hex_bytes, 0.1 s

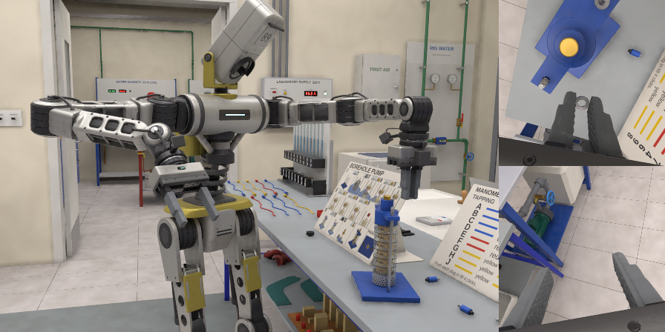R -101 219 862, 46 69 -55, -77 0 -64, 65. L 396 212 1073, -1 100 2, 94 0 34, 15. Base. Camera 476, 0 13 99, 100 -1 0

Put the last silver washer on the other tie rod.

8008008008008008006857C075B8187FD7F785AE1A800800800
